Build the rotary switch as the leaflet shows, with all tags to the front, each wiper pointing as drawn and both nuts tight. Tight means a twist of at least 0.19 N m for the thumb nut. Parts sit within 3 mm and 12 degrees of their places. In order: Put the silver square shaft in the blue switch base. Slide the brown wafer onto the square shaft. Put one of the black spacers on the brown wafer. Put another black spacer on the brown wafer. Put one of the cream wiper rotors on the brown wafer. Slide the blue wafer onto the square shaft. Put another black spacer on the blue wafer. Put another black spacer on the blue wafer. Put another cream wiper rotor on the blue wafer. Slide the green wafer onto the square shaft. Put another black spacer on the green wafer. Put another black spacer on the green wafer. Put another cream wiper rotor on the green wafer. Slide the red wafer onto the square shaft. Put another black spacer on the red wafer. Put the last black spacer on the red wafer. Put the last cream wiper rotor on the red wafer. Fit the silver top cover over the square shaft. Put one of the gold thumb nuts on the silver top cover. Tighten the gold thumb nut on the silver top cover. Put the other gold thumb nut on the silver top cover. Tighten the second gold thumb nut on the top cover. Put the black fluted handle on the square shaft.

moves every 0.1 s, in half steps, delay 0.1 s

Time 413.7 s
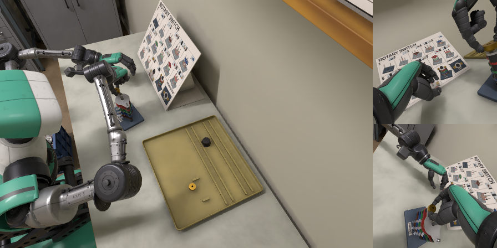C555 R437669409501600503507497600010t514528625i515562626m507544566r490542558l479541553e461647306 L443683444564575484424563486020t515470624i521436625m504435625r488435622l473433609e310674459

R500500497499530501500e487474499
R499500499499528501500
R499500499499528501500
R500500497499528501500
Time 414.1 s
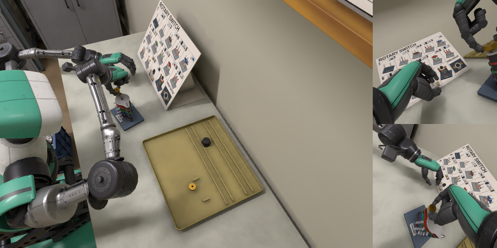C555 R437669409501600503530497595010t514528624i515563626m507544566r490542558l479541553e459641307 L443683444564575484423563486020t515470624i521436625m504435625r488435622l473433609e310674459

R501502499497528500500t502508498i501490497m500501499l500500499
R500502497499528499500t502509498m500501498r500501499l500501499
R500500497500530500500t502510498i502488496r500501498l500501498
R499500499499530501500t502511498i502487496m500500498
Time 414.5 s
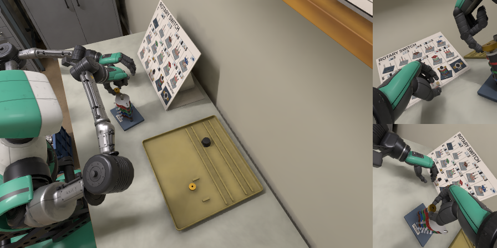C555 R438669409501600502549498587010t515529624i515563626m507545565r490542558l478541552e456638308 L443683445564575484424563486020t515470624i521436625m504435625r488435622l473433609e310674459

R500500500499528501500i502486496
R500502500499528501500t501512497e482478513
R500502500499526501500r500500499
R499500499499524501500
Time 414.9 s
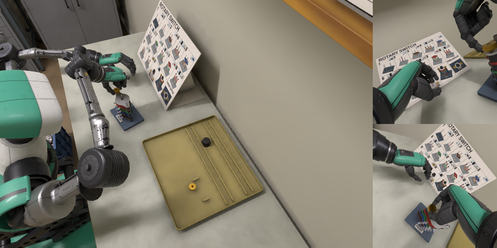C555 R438669409500600501564499577010t515528625i515562626m507545563r490543557l478542551e454635311 L443683444564575484423563486020t515470624i521436625m504435625r488435622l473433609e310674459

R499500499497518500500
R500500500499512499500
R500500500500506500500
hold
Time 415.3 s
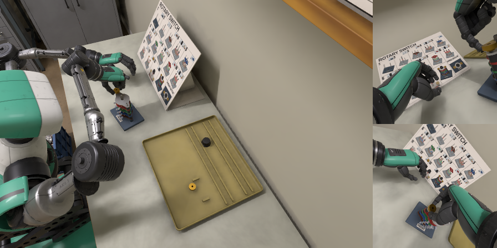C555 R438669409500600500574500567010t514529624i515562626m507545563r490543556l478542551e451632313 L443683445564575484423563486020t515470624i521436625m504435625r488435622l473433609e310674459

hold
Rt501508498i501493498m500500501r500500501
Rt500498500i500502500m500500502l500500501
Rt500495500i501505500m500500503r500499502l500499502
Rt495497500i504504500r500499502
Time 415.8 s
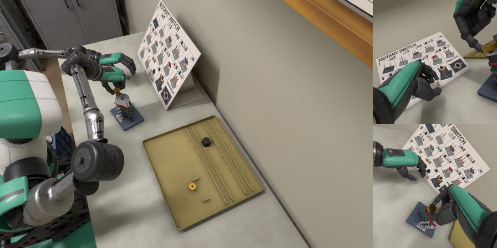C555 R438669409500600500575500567012t514527625i515563626m507545565r490542557l478542552e451632313 L443683444564575484424563486020t515470624i521436625m504435625r488435622l473433609e310674459

Rt490500500i510500500m500500502r500499502l501499502
Rt486505500i513495500m500500502r500500502l501500502
Rt488507500i512493500r500500502
Rt495508500i505492500m500500502
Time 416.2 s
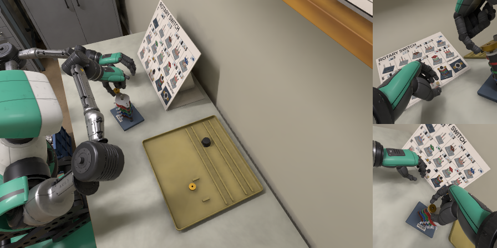C555 R438669409500600500575500567010t501528625i529562626m507545568r490542560l479541554e451632313 L443683444564575484424563486020t515470624i521436625m504435625r488435622l473433609e310674459

Rt503510500i498491499r500500501l500500501
Rt508511499i494489497r500500501
Rt509507500i494492498m500500501
Rl500500501
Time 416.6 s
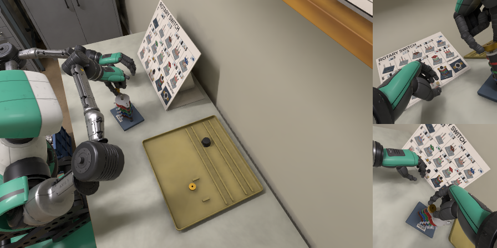C555 R438669409500600500575500567000t502535625i529557626m507545569r490542561l479541555e451632313 L443683444564575484423563486020t515470624i521436625m504435625r488435622l473433609e310674459

Rt509504499i495493497
Rt509505499i495493497
Rt510505498i494493496
Rt510506498i493493497r500500501
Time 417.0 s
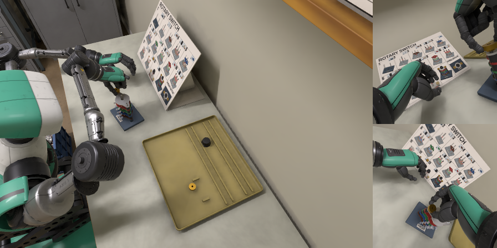C555 R438669409500600500575500567005t505532625i525559626m507545569r490542561l478541556e451632313 L443683444564575484423563486020t515470624i521436625m504435625r488435622l473433609e310674459

Rt511507498i494492497
Rt511508498i495491497m500500501
Ri497491497
Rt505499499i497500499
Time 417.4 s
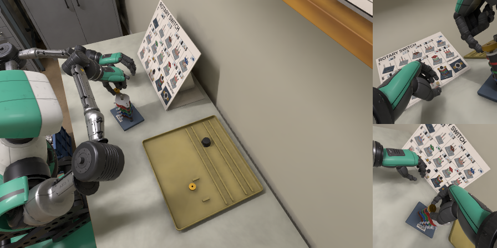C555 R438669409500600500575500567009t511529625i518562626m507545570r490542562l478541556e451632313 L443683444564575484423563486020t515470624i521436625m504435625r488435622l473433609e310674459

Rt502497499i498503499
Rt501496500i499504500
Rt498497500i502503500
Rt493499500i508501500
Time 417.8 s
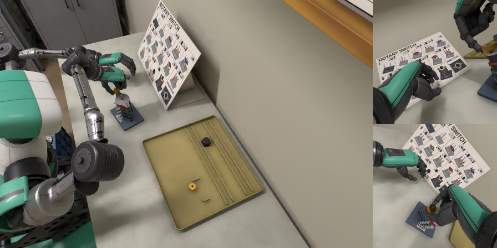C555 R438669409500600500574500567015t514525624i515565626m507545570r490542562l478541556e451632313 L443683444564575484424563486020t515470624i521436625m504435625r488435622l473433609e310674459

Rt488504500i513497500
Rt487507500i513493500
Rt492508500i508492500
Rt499509500i500491499
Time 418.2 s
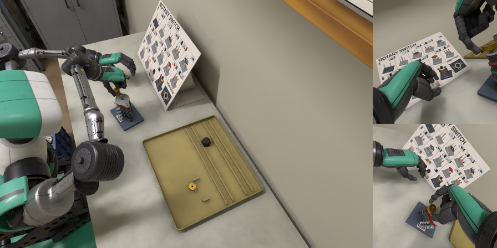C555 R438669409500600500575500567010t501529625i529562626m507545570r490542562l478541556e451632313 L443683444564575484423563486020t515470624i521436625m504435625r488435622l473433609e310674459

Rt506510500i495490498
Rt508510499i493490497
Rt509505500i495492498
Rt509505499i495493497
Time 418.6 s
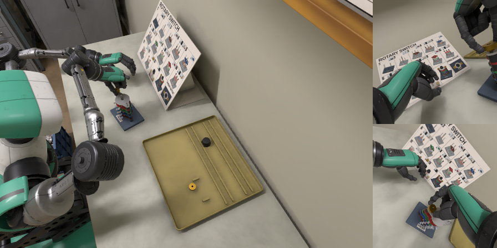C555 R438669409500600500575500567001t501535625i528557626m507545570r490542562l478541556e451632313 L443683445564575484424563486020t515470624i521436625m504435625r488435622l473433609e310674459

Rt509504499i495493497
R499500499t510505499i494493497
Rt510506498i494492496
Rt511507498i494492497
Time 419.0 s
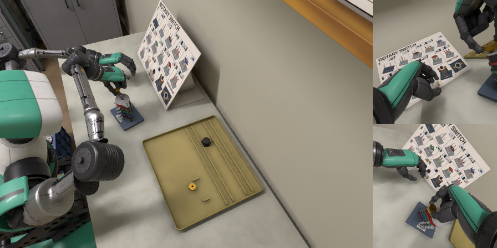C555 R438669409500600500575500567006t505532625i524560626m507545570r490542562l478541556e451632313 L443683445564575484423563486020t515470624i521436625m504435625r488435622l473433609e310674459

Rt511508498i495491497
Ri495490497
Rt508510497i497490497
Rt503498499i498501499
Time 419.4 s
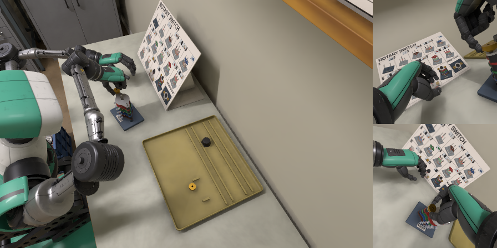C555 R438669409500600500575500567010t512529625i517563626m507545570r490542562l478541556e451632313 L443683444564575484423563486020t515470624i521436625m504435625r488435622l473433609e310674459

Rt501495499i499504499
R499500501500502500500t499496500i501504500
Rt495498500i505502500
Rt489502500i511498500
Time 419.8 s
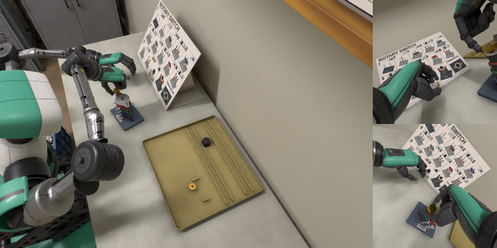C555 R438670409500600500575500566016t514525624i516566626m507545570r490542562l478541556e451632313 L443683444564575484424563486020t515470624i521436625m504435625r488435622l473433609e310674459

Rt486506500i513494500
R500498497t489508500i510493500
Rt497509500i504492499
Rt504510499i497491498
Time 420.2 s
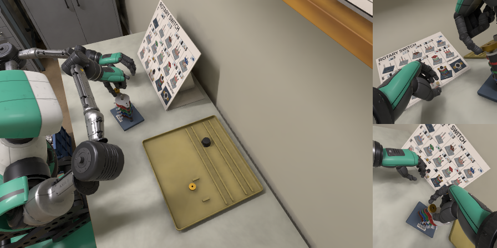C555 R438669409500600500575500566008t499530625i530560626m507545570r490542562l478541556e451632313 L443683444564575484423563486020t515470624i521436625m504435625r488435622l473433609e310674459

Rt508511499i494489497
Rt509506500i494492498
Rt508504500
Rt509504499i495493497
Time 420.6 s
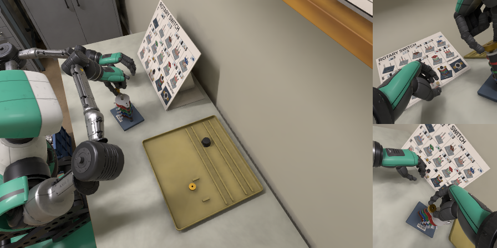C555 R438669409500600500575500566001t502535625i528558626m507545570r490542562l478541556e451632313 L443683445564575484423563486020t515470624i521436625m504435625r488435622l473433609e310674459

Rt509504499i495493497
Rt510505499i494493497
Rt510506498i494492497
Rt510507498i494492497
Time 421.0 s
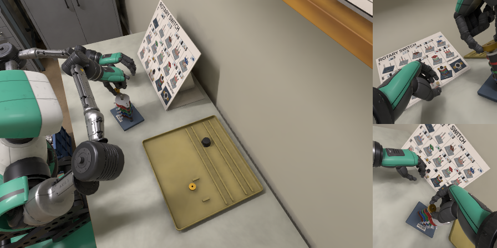C555 R438669409500600500575500566006t506532625i523561626m507545570r490542562l478541556e451632313 L443683445564575484423563486020t515470624i521436625m504435625r488435622l473433609e310674459

Rt510508498i495491497
hold
Rt504499500i497500500
Rt502496499i499503499
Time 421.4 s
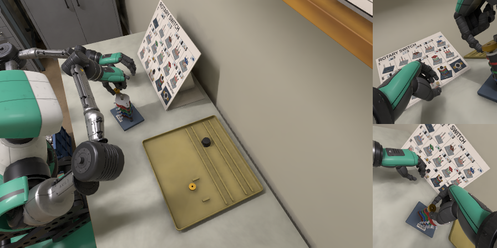C555 R438669409500600500575500566009t513529625i516562626m507545570r490542562l478541556e451632313 L443683444564575484423563486020t515470624i521436625m504435625r488435622l473433609e310674459

Rt501495499i499504499
Rt497496499i503503499
Rt491500500i508500500
R500500500t487504500i513496500
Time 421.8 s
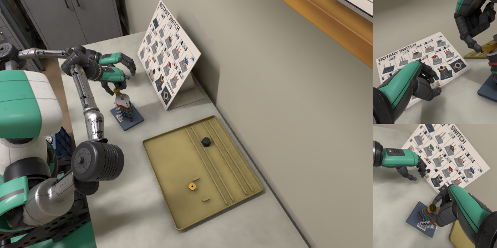C555 R438669409500600500575500566016t513524624i517566625m507545570r490542562l478541556e451632313 L443683444564575484424563486020t515470624i521436625m504435625r488435622l473433609e310674459

Rt487508500i513493500
Rt493508500i507492500
Rt501509500i499491499
Rt507510500i494489498
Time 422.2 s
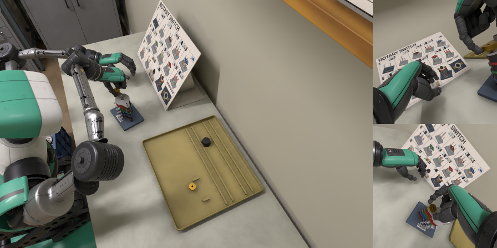C555 R438670409500600500575500566005t499532624i531559626m507545570r490542562l478541556e451632313 L443683444564575484423563486020t515470624i521436625m504435625r488435622l473433609e310674459

Rt508510499i493489497
Rt508505500i495492498
Rt509504499i495493497
Ri495493497
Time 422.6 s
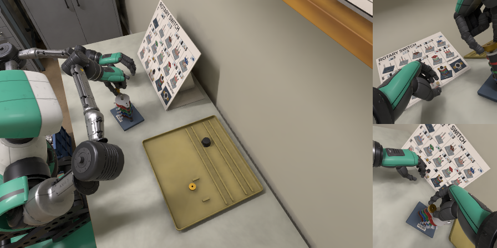C555 R438669409500600500575500566002t502535625i528558626m507545570r490542562l478541556e451632313 L443683445564575484424563486020t515470624i521436625m504435625r488435622l473433609e310674459

Rt510504499i494493497
Rt510505498i493492496
Rt511506498
Rt511507498i495491497
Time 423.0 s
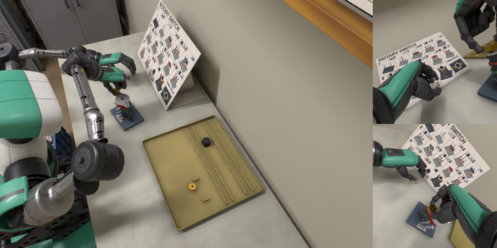C555 R438670409500600500575500566007t507531624i522561626m507545570r490542562l478541556e451632313 L443683445564575484423563486020t515470624i521436625m504435625r488435622l473433609e310674459

Ri496490497
Rt508510498
Rt503498500i498501500
Rt502495500i500504500
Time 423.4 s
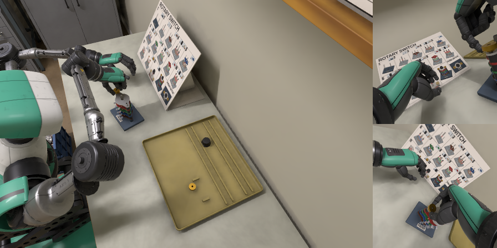C555 R438670409500600500575500566010t513529625i515563626m507545570r490542562l478541556e451632313 L443683444564575484423563486020t515470624i521436625m504435625r488435622l473433609e310674459

Rt500495500i502504500
Rt494498500i506501500
Rt488503500i511497500
Rt486507500i513494500
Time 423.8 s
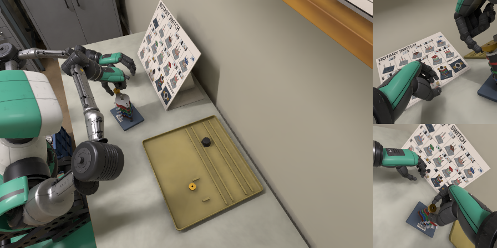C555 R438670409500600500575500566016t511524625i519566626m507545570r490542562l478541556e451632313 L443683444564575484424563486020t515470624i521436625m504435625r488435622l473433609e310674459

Rt490508499i509493499
Rt498509500i502492499
Rt505510499i496490498
Rt509510499i494489497
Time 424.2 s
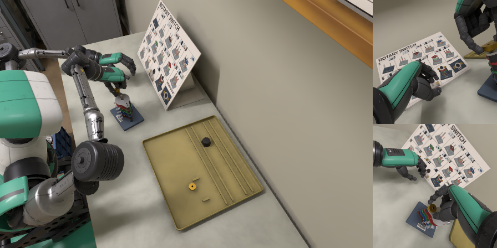C555 R438670409500600500575500566004t500533625i530558626m507545570r490542562l478541556e451632313 L443683444564575484423563486020t515470624i521436625m504435625r488435622l473433609e310674459

Rt509505500i495492498
hold
Rt509505499i495493497
Rt509505499i494493497
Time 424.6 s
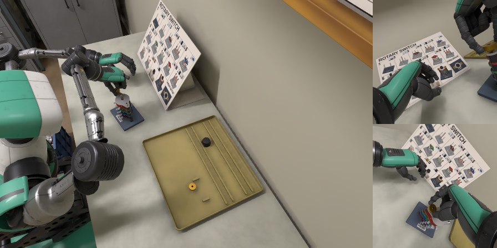C555 R438669409500600500575500566003t503534625i528558626m507545570r490542562l478541556e451632313 L443683444564575484424563486020t515470624i521436625m504435625r488435622l473433609e310674459

Rt510505498i493493496
Rt511506498i494492497
Rt510508497i494491496
Rt509509497
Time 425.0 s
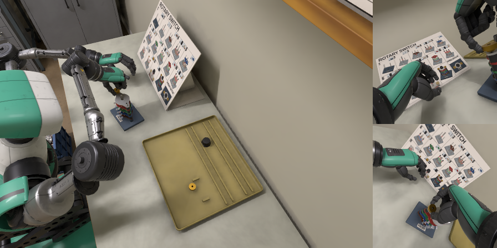C555 R438670409500600500575500566009t509530625i521561626m507545570r490542562l478541556e451632313 L443683444564575484423563486020t515470624i521436625m504435625r488435622l473433609e310674459

Rt508510497i497490497
Rt503499500i498501500
Rt502496500i499504500
Rt500495500i500504500
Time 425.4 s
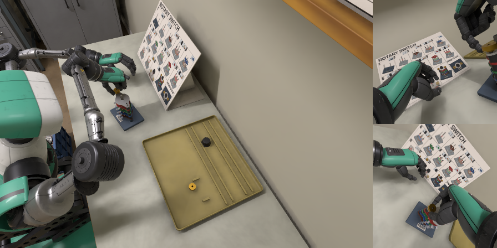C555 R438670409500600500575500566011t514528625i516563626m507545570r490542562l478541556e451632313 L443683444564575484423563486020t515470624i521436625m504435625r488435622l473433609e310674459

Rt496497500i504502500
Rt490501500i510499500
Rt486505500i513495500
Rt488508500i512493500
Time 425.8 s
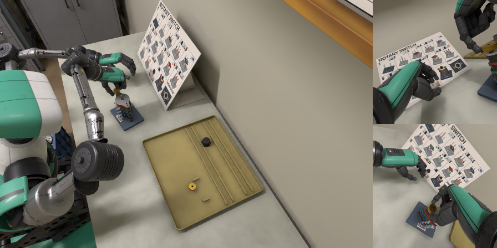C555 R438670409500600500575500566014t505526625i525564626m507545570r490542562l478541556e451632313 L443683444564575484423563486020t515470624i521436625m504435625r488435622l473433609e310674459

Rt495508500i505492499
Rt503510499i498491498
Rt508511499i494489497
Rt509506500i494492498
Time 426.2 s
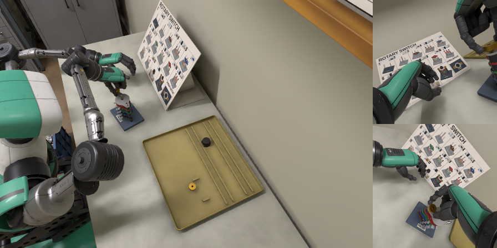C555 R438670409500600500575500566001t501535625i529557625m507545570r490542562l478541556e451632313 L443683444564575484423563486020t515470624i521436625m504435625r488435622l473433609e310674459

hold
Rt509504499i495493497
Rt509505499i494493497
Rt510505498
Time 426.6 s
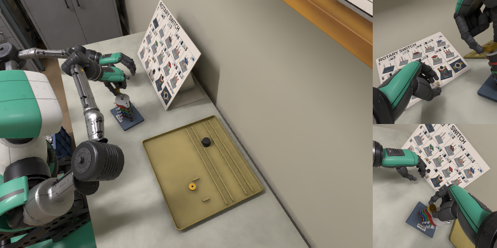C555 R438670409500600500575500566004t504533625i526559626m507545570r490542562l478541556e451632313 L443683444564575484423563486020t515470624i521436625m504435625r488435622l473433609e310674459

Rt510506498i494493497
Rt510507498i494492497
Rt510508498i494491497
Rt509509498
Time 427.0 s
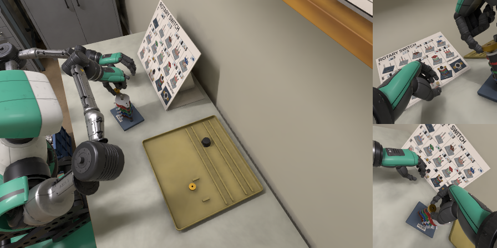C555 R438670409500600500575500566008t509530625i520562626m507545570r490542562l478541556e451632313 L443683444564575484423563486020t515470624i521436625m504435625r488435622l473433609e310674459

Rt504499500i497500500
Rt502497499i499502499
Rt501495499i499504499
Rt499496499i502503499
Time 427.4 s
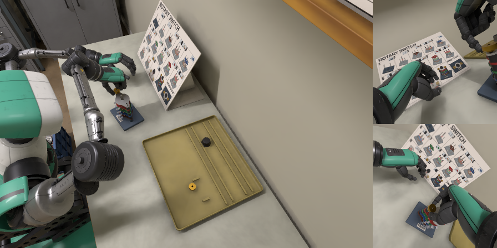C555 R438670409500600500575500566013t513527625i515564626m507545570r490542562l478541556e451632313 L443683444564575484423563486020t515470624i521436625m504435625r488435622l473433609e310674459

Rt493499500i508501500
Rt487504500i512497500
Rt486507500i513493500
Rt492508500i508492500
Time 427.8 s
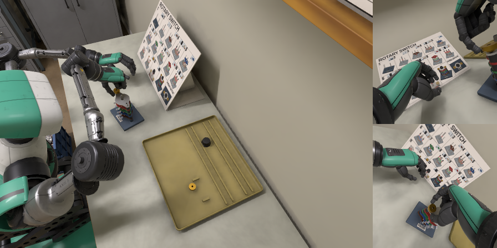C555 R438670409500600500575500566012t502527624i527563626m507545570r490542562l478541556e451632313 L443683444564575484423563486020t515470624i521436625m504435625r488435622l473433609e310674459

Rt500509500i501491499
Rt507510500i495490498
Rt508510499i493489497
Rt508505500i494492498
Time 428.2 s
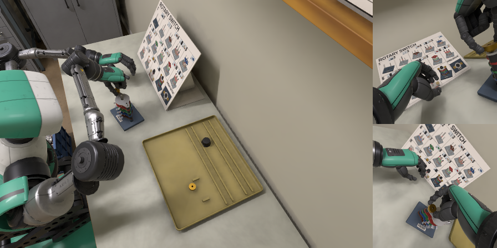C555 R438670409500600500575500566001t502535625i529557626m507545570r490542562l478541556e451632313 L443683445564575484423563486020t515470624i521436625m504435625r488435622l473433609e310674459

Rt508505500
Rt509504499i495493497
Rt510505499i494493497
Rt511505498i494492496
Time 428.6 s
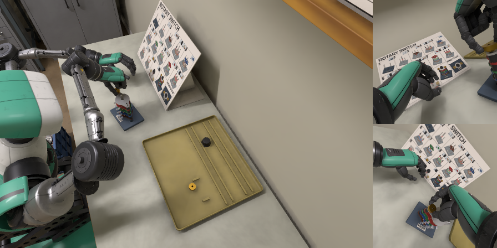C555 R438669409500600500575500566004t504534625i526559626m507545570r490542562l478541556e451632313 L443683444564575484423563486020t515470624i521436625m504435625r488435622l473433609e310674459

Rt511506498i494492496
Rt511507498i495491497
Rt510508498i495490497
Ri497490497
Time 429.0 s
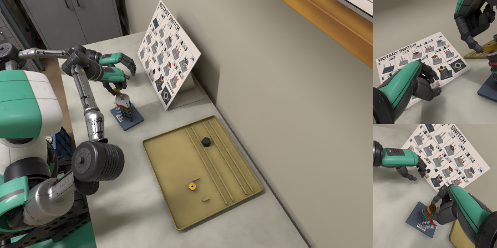C555 R438670409500600500575500566009t510529625i519562626m507545570r490542562l478541556e451632313 L443683444564575484423563486020t515470624i521436625m504435625r488435622l473433609e310674459

Rt503498499i497501499
Rt501496499i499503499
Rt500496500i501504500
Rt495498500i505502500
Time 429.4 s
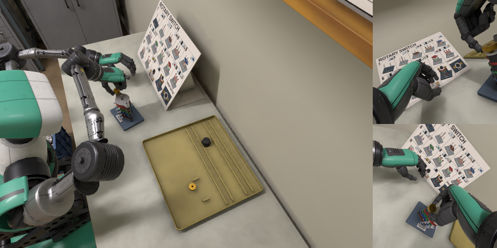C555 R438670409500600500575500566014t514526624i515565625m507545570r490542562l478541556e451632313 L443683444564575484423563486020t515470624i521436625m504435625r488435622l473433609e310674459

Rt490502500i511498500
R500500500t486506500i513494500
Rt489508500i510492500
Rt496509500i504492499
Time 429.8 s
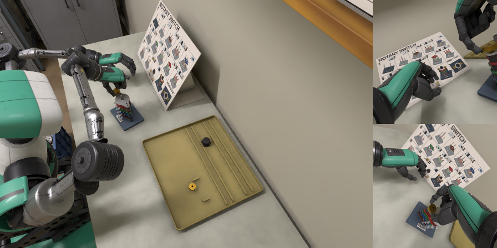C555 R438670409500600500575500566011t502528625i528563626m507545570r490542562l478541556e451632313 L443683444564575484423563486020t515470624i521436625m504435625r488435622l473433609e310674459

Rt504510499i497491498
Rt508510499i494490497
Rt509506500i494492498
Ri495493498
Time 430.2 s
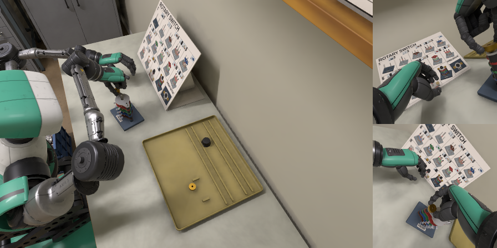C555 R438670409500600500575500566000t501535624i528557625m507545570r490542562l478541556e451632313 L443683444564575484423563486020t515470624i521436625m504435625r488435622l473433609e310674459

Rt509504500
Rt510505499i495493497
Rt510505498i494493496
Rt511506498i494493497
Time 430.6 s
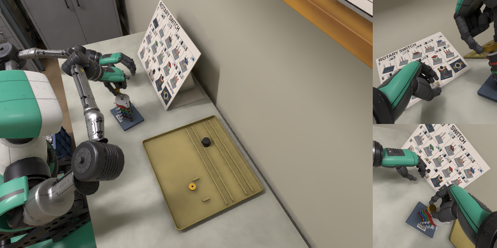C555 R438670409500600500575500566005t505532625i525559626m507545570r490542562l478541556e451632313 L443683444564575484423563486020t515470624i521436625m504435625r488435622l473433609e310674459

Rt510507498i494492497
Rt510508498i495491497
hold
Rt504499500i498500500
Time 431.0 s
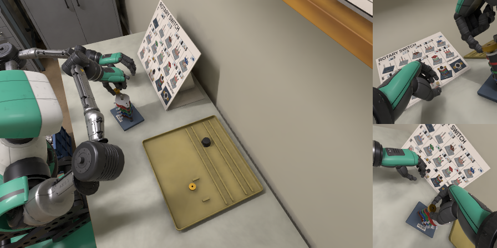C555 R438670409500600500575500566009t512529625i517562626m507545570r490542562l478541556e451632313 L443683444564575484423563486020t515470624i521436625m504435625r488435622l473433609e310674459

Rt502496500i499504500
Rt501495500i500505500
Rt497497499i503503499
Rt491500500i508500500
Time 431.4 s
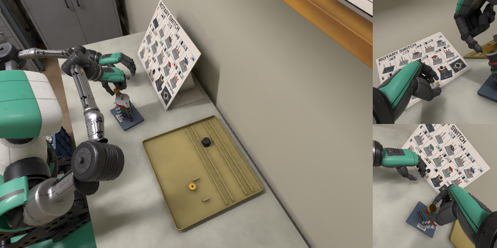C555 R438670409500600500575500566015t514525625i516566626m507545570r490542562l478541556e451632313 L443683444564575484424563486020t515470624i521436625m504435625r488435622l473433609e310674459

Rt487505500i513495500
Rt487508500i512493500
Rt493508500i507492500
Rt501509500i499492499
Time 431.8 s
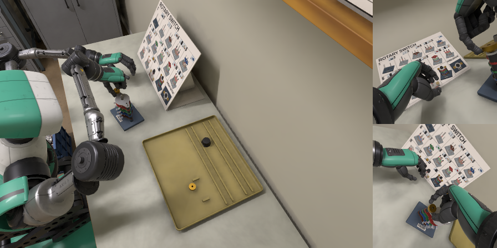C555 R438670409500600500575500566009t500529625i529561626m507545570r490542562l478541556e451632313 L443683444564575484423563486020t515470624i521436625m504435625r488435622l473433609e310674459

Rt508510499i495490498
Rt509510499i494490497
Rt508505499i495492497
Rt508504499i495493497
